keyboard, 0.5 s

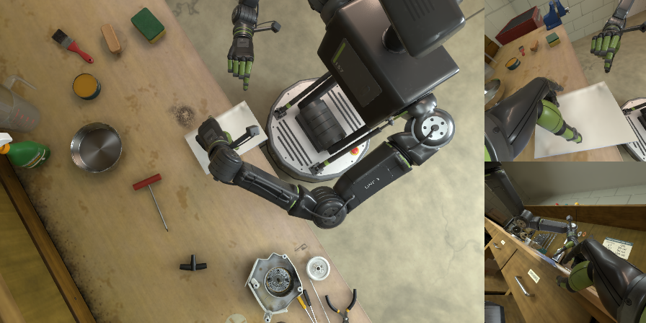R 8 1060 381, -4 47 -88, -3 -88 -47, 17, tips 15 25 125, 15 69 126, 7 44 75, -10 40 66, -21 39 60. L -59 1031 226, 21 97 16, 65 -2 -76, 71, tips 15 12 123, 16 -104 124, 6 -44 75, -10 -40 66, -21 -39 60. Camera 1072, 0 99 13, 100 0 0

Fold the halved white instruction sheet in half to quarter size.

L> d1 s2 i1 e6
